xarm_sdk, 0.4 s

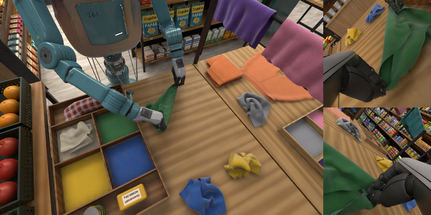R 660 54 809, 22 26 -94, 60 72 34, 0, tips 15 43 124, 23 50 125, 3 47 124. L 463 239 803, 0 0 -100, -100 0 0, 0, tips 12 -39 124, 21 -49 125, 5 -49 124. Base. Camera 889 -71 1379, -47 26 -85, 42 91 4
right.set_servo_cartesian([659.5, 54.5, 809.1, 160.2, -0.1, 140.4])
right.set_gripper_position(0)
right.move_thumb(14.8, 42.7, 124.2)
right.move_index(23.5, 49.8, 125.5)
right.move_middle(3.0, 47.2, 124.4)
left.set_servo_cartesian([463.2, 239.3, 803.1, 179.9, 0.1, -89.9])
left.set_gripper_position(0)
left.move_thumb(12.4, -39.1, 124.4)
left.move_index(21.5, -48.9, 125.2)
left.move_middle(4.8, -49.2, 124.4)
base.move(0.0, 0.0, 0.0)

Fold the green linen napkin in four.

right.set_servo_cartesian([661.9, 54.5, 808.0, 160.1, 0.2, 139.9])
right.set_gripper_position(1)
right.move_thumb(18.7, 68.9, 111.5)
right.move_index(18.6, 32.6, 117.3)
right.move_middle(4.8, 40.6, 120.4)
left.set_servo_cartesian([462.6, 240.1, 803.1, 179.8, 0.1, -89.9])
left.move_thumb(18.6, -66.1, 112.7)
left.move_index(18.8, -30.9, 116.8)
left.move_middle(5.0, -42.4, 120.8)
